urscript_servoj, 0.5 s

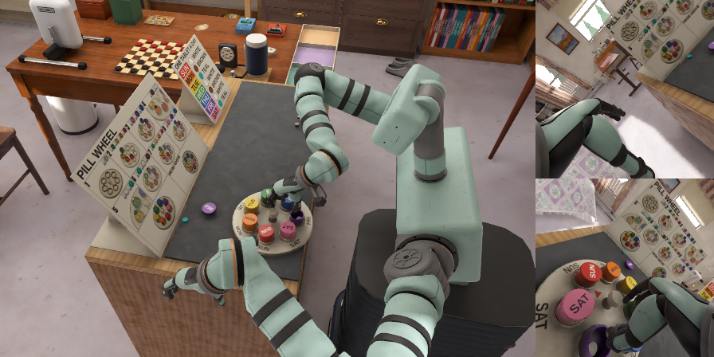R joints 121 37 -78 125 113 -121 159, 432 24 60, 0 0 -100, 100 -6 0, 29, tips 13 11 101, 13 68 102, 5 37 61. L joints 74 101 -34 112 114 -87 63, 540 360 150, 0 -1 -100, -100 0 0, 81, tips 13 11 103, 18 -87 105, 3 -89 105. Torso joints 113. Camera 325 713 881, 15 -68 -72, -98 -22 1
servoj([2.1205, 0.6390, -1.3600, 2.1770, 1.9659, -2.1204, 2.7709]) # right
rq_move(163) # right
set_thumb([0.013, 0.011, 0.101]) # right
set_index([0.013, 0.068, 0.102]) # right
set_middle([0.005, 0.037, 0.061]) # right
servoj([1.2979, 1.7714, -0.5872, 1.9539, 1.9890, -1.5236, 1.1020]) # left
rq_move(0) # left
set_thumb([0.013, 0.011, 0.103]) # left
set_index([0.018, -0.087, 0.105]) # left
set_middle([0.003, -0.089, 0.105]) # left
set_torso([0.113])

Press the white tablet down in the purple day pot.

servoj([2.1216, 0.6342, -1.3712, 2.1802, 1.9564, -2.1202, 2.7897]) # right
rq_move(117) # right
set_thumb([0.013, -0.002, 0.103]) # right
set_index([0.013, 0.080, 0.104]) # right
set_middle([0.005, 0.037, 0.063]) # right
servoj([1.2971, 1.7722, -0.5870, 1.9538, 1.9888, -1.5220, 1.1009]) # left
set_index([0.018, -0.089, 0.105]) # left
